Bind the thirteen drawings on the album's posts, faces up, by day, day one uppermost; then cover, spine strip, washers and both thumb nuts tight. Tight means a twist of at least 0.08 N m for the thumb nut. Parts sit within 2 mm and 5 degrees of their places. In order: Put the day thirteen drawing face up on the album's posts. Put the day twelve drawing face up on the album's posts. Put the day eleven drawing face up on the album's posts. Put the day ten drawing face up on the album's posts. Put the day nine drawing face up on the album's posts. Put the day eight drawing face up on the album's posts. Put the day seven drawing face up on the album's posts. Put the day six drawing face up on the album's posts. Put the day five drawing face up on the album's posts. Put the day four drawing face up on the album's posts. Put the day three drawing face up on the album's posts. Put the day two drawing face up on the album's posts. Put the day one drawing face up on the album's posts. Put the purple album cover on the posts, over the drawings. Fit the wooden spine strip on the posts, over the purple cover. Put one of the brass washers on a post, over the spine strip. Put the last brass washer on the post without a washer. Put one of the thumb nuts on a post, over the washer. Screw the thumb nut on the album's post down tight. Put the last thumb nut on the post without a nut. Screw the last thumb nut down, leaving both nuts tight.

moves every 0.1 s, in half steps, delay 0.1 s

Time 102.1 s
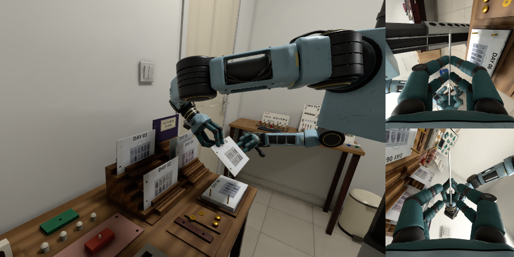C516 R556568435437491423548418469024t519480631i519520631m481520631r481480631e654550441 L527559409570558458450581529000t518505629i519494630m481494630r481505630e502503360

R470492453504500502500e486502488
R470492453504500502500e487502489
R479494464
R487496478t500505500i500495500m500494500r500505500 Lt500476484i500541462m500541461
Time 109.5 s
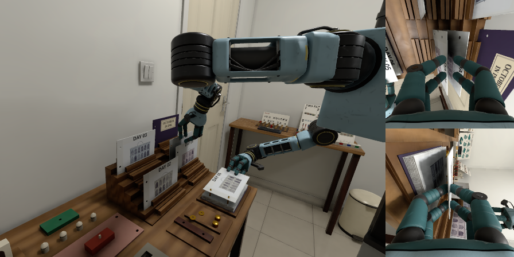C516 R549597426437517424491401485000t519494630i519505630m481505630r481494630e643548438 L497563431465592519421461546012t518514631i519486631m481486631r481514631e499494348

R502498499
hold
hold
hold
R502498499500500500500
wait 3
R503500498505500497500t500522486i500466472m500464471r500535472 L501504497
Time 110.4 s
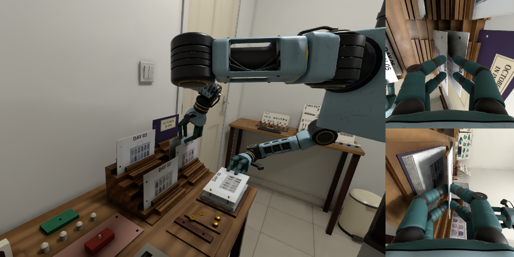C516 R549597426437516424491401486000t519494630i519505630m481505630r481494630e643548438 L497563431465592519421461546012t518514631i519486631m481486631r481514631e499494348

R502500496511500491500t500509496i500485492m500484492r500515492 L499510498
R502502496519500484500t500499500i500501500m500501500r500499500 L498522497
R499502494524500477500t500497500i500503500m500503500r500497500 L498530497
R498506492529502474500t500496500i500505500m500505500r500496500 L498534497
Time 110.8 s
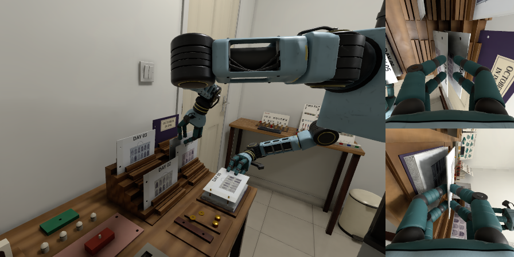C516 R549597426438522425488402482000t519493630i519506630m481506631r481493631e645548439 L497565431465592519421461546012t518514631i519486631m481486631r481514631e499495348

R497508490529502471500t500495500i500506500m500507500r500495500 L498534497
R498508492525502476500t500494501i500506501m500507500r500495500 L499526498
R498508497519502482500t500496501i500504501m500504500r500497500 L500516500t500495500i500505500m500505500r500496500
R506506506512500488500 L502508499
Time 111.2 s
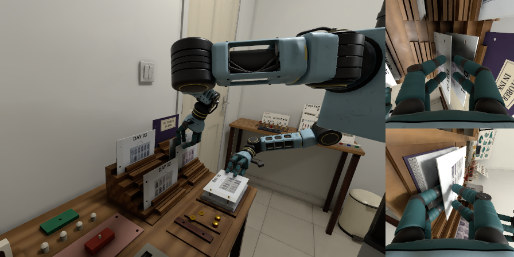C516 R549599425442542430474409468009t519487630i519512631m481512631r481487631e649548442 L496570431465592519421461546012t518514631i519486631m481486631r481514631e500496349

R513504518t500501500 Lt500495500m500505500r500496500
R523500531t500501500 L503498498498502497500t500495500i500505500m500505500r500495500
R529496537 L502494499495502491500t500495500i500505500m500505500
R527488533500500507500 L502486499489500481500t500499500i500503500m500501500r500495500
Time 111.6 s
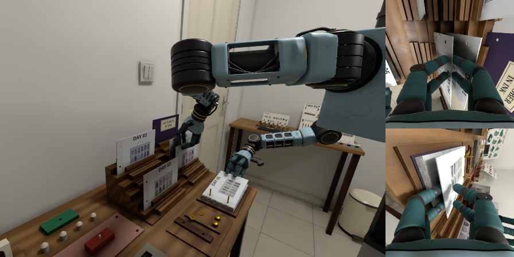C516 R550600427444548432469412463012t519486631i519514631m481514631r481486631e650548443 L496571431466592519421461547002t518509631i519491631m481491631r481510631e500497349

R522480526499498514500 L501476502482500469500t500493497i500509496m500509496r500492497
R517468518498496524500 L501460502477500460500t500481489i500527483m500527483r500474484
R514454512497494534500 L504448502475500457500t500471480i500540467m500540467r500462469
R514442512496492544500 L505440501478500462500t500470477i500542461m500542461r500460463
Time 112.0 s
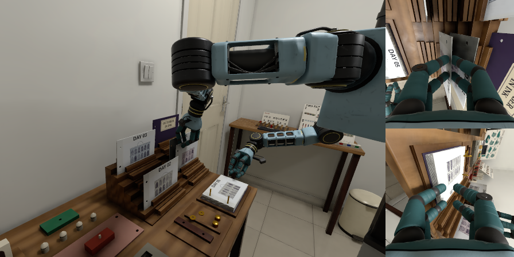C516 R553598431442545432474411463012t519486631i519514631m481514631r481486631e654548445 L496569431478597511416476549000t518506631i519493631m481493631r481506631e500496351

R514432512497492553500t500494500i500506500m500506500r500494500 L509442499483500471500i500541463m500541463r500461465
R513428511497490558500 L517450493486500476500t500472479
R513428511496490560500 L526462485485500474500i500541462
R513428511496490560500e497502495 L537476471481500467500
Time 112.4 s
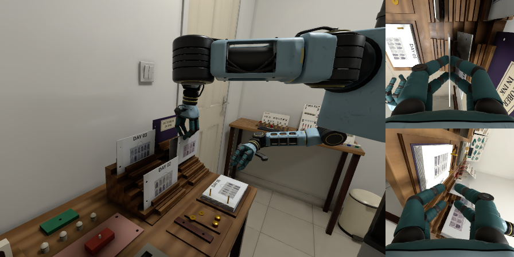C516 R555588433436528429499407464019t519482631i519517631m481517631r481483631e657549443 L497560430496600501414496551000t518505630i519494630m481494630r481505630e500493354

R513428511495490559500 L548488463475500457500
R513430511494492557500 L559498454470500448500
R512434509495492551500 L566504447466500443500
R510446506495494542500 L572506446464500440500
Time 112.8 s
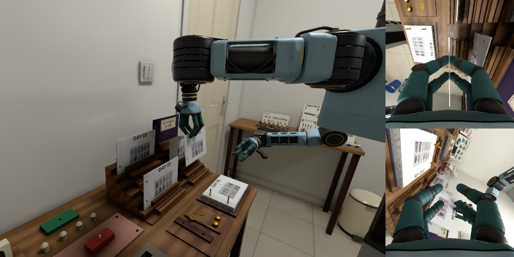C516 R556576435434507425529410466023t519480631i519520631m481520631r481480631e657550442 L504558425516598489415519550000t518504629i519494630m481494630r481505630e500493355

R508460505498494532500 L576506444464500440500
R505474501498496520500 L575506446463500438500
L572508448463500441500
L565508452466502446500t501473481
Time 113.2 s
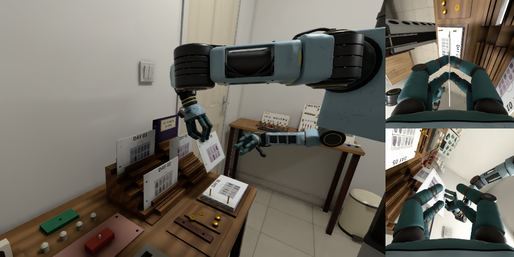C516 R557569436437493423547417469024t519480631i519520631m481520631r481480631e655550442 L515558417546585472427553543000t518504629i519494630m481494630r481505630e501497357

L557508455470500453500e508530518
L545504466479500464500e506518510
L532502476485500474500
L521500485
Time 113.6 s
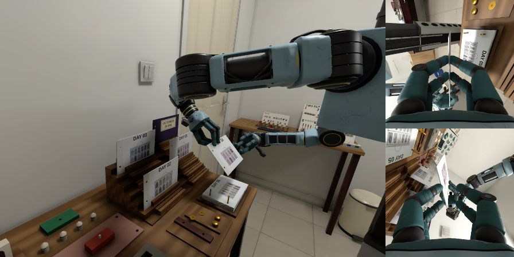C516 R558568436437491423548418470024t519480631i519520631m481520631r481480631e655550442 L524559410566564460445577532000t519504629i519494630m481494630r481505630e502502359

L512500493
L507500496498500497500
hold
hold
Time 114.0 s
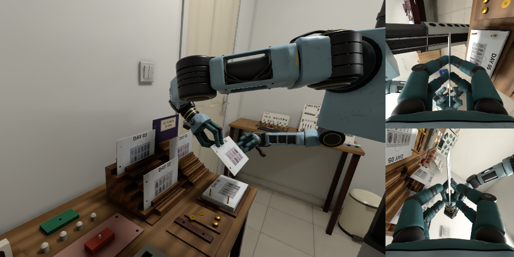C516 R558568436437491423548418470024t519480631i519520631m481520631r481480631e655550442 L527559408569558458450581530000t519504629i519494630m481494630r481505630e502503360

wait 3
L503500501
Lt500473481i500542461
hold
L504498500
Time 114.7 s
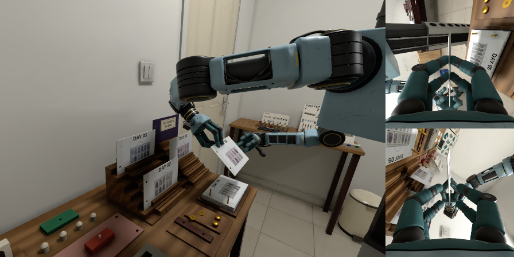C516 R558568436437491423548418470024t519480631i519520631m481520631r481480631e655550442 L527560408570558457450582529000t519504629i519494630m481494630r481505630e502503360

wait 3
R499498494
R492498486501500502500
R479496473
R470492462500500504500
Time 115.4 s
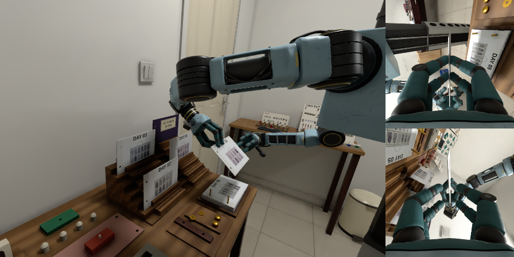C516 R557568435437491423548418470024t519480631i519520631m481520631r481480631e655550441 L527559408570558457450582529000t519504629i519494630m481494630r481505630e502503360

R465492456 Lt500474482m500541463
R466494458
R475496469501500502500
R486500480t500505500i500495500m500495500r500505500
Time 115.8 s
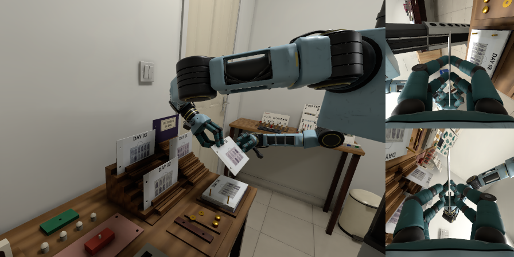C516 R552567430437490423550419470024t519480631i519520631m481520631r481480631e651550439 L527559408570558457450582529000t519504629i519494630m481494630r481505630e502503360

hold
Rt500505500i500495500
Rt500505500i500495500m500495500r500505500
Rt500505500i500495500m500496500r500505500
